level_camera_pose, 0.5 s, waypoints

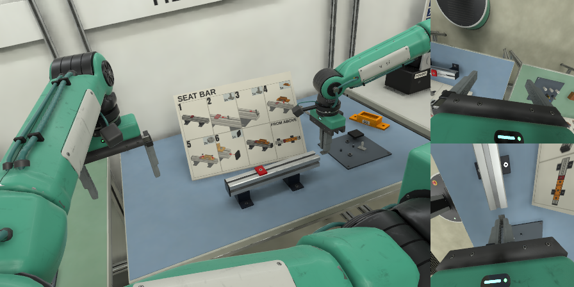R 262 564 787, -1 100 0, -30 -1 95, 6. L -228 342 446, 0 100 0, -93 0 -36, 110. Base. Camera 1520, -8 54 84, 99 15 0
R565641447499600500470499595006 L443585362500600500407500464110 B500500500

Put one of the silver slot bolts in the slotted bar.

R564641446499600500470500595000
